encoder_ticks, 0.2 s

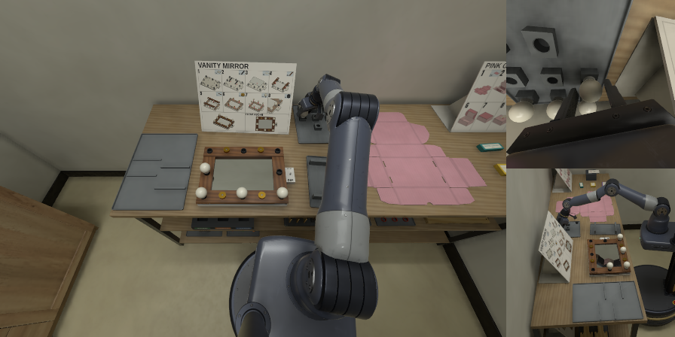R joints -2 74 35 16 52 -40, 785 68 848, 33 23 -91, -55 83 0, 50. Torso joints 504. Base. Camera 10 167 1515, 52 10 -85, 20 -98 0
2031,2887,2447,2231,2637,1595,50,504,0,0,2048

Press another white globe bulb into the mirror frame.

2029,2882,2457,2226,2626,1596,10,504,0,0,2048
